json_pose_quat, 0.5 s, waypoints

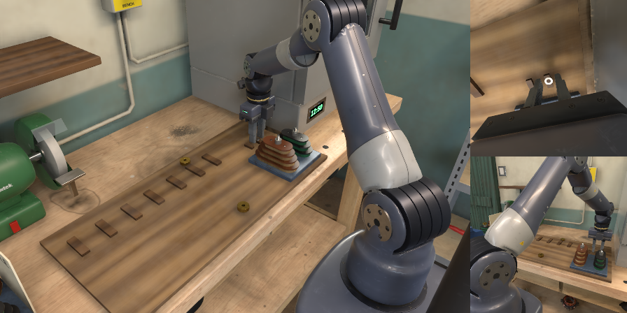R 555 -231 914, 0 0 -100, 0 -100 0, 27. Base. Camera -35 562 1536, 53 -62 -58, -76 -65 0
{"arm": {"position": [0.555, -0.231, 0.914], "rotation": [0.001, 1.000, 0.000, 0.001], "gripper": 0.027}, "base": [0.000, 0.000, 0.000]}

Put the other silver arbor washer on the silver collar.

{"arm": {"position": [0.556, -0.230, 0.911], "gripper": 0.000}}
